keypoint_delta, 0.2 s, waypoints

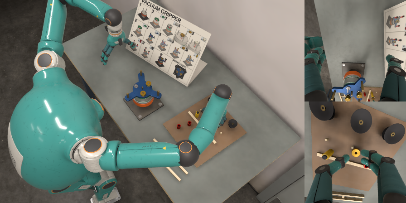R 271 1228 626, -1 100 0, 82 0 -57, 26, tips 0 -22 145, 12 21 146, -12 21 147. L -168 1120 931, -1 100 0, 82 1 57, 126, tips 0 84 140, 12 -83 141, -12 -83 141. Base. Camera 1284, 0 86 51, 100 0 0

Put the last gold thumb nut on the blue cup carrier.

R499507500497501503504501498t500500500i500500500m500500500 L500500500t500501500i500501500m500500500 B500500500
